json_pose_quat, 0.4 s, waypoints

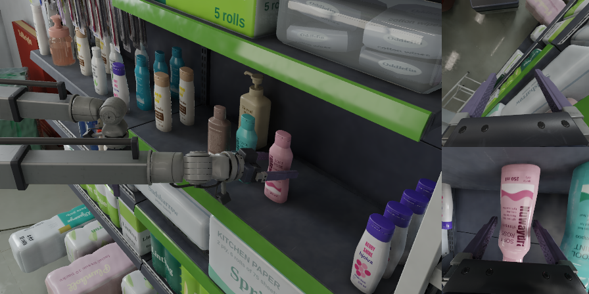R 1104 68 1291, 81 53 -26, -54 84 0, 74. L 653 169 1115, 0 0 -100, 0 100 0, 80. Camera 1010 -786 1872, -6 84 -53, 100 9 3
{"right": {"position": [1.104, 0.068, 1.291], "rotation": [0.584, -0.225, 0.761, 0.174], "gripper": 0.074}, "left": {"position": [0.653, 0.169, 1.115], "rotation": [0.001, 0.000, -1.000, 0.000], "gripper": 0.080}}

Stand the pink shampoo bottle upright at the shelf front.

{"right": {"position": [1.104, 0.069, 1.291], "rotation": [0.583, -0.225, 0.761, 0.174], "gripper": 0.019}}
